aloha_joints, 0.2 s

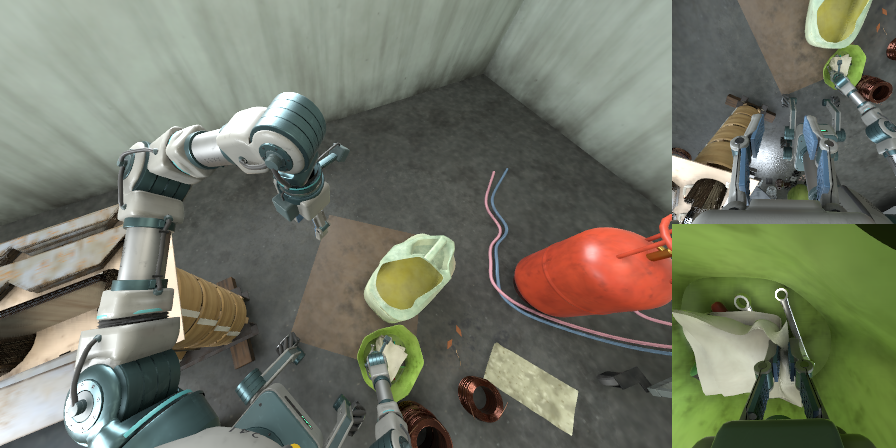R joints 59 3 -81 27 -148 36 41, 454 -140 28, 11 -8 -99, -18 98 -10, 8. L joints 141 48 -71 109 -68 115 68, 511 219 829, 0 0 -100, 1 -100 0, 48. Torso joints 5. Base. Camera 392 44 1226, 34 31 -89, 66 -75 0
[2.455, 0.835, -1.237, 1.895, -1.186, 2.012, 1.187, 0.50, 1.030, 0.059, -1.422, 0.477, -2.577, 0.629, 0.724, 0.09, 0.005, 0.000, 0.000, 0.000]

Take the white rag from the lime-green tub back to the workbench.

[2.455, 0.835, -1.237, 1.895, -1.186, 2.012, 1.187, 0.50, 1.028, 0.081, -1.424, 0.513, -2.587, 0.633, 0.739, 0.06, 0.005, 0.000, 0.000, 0.000]
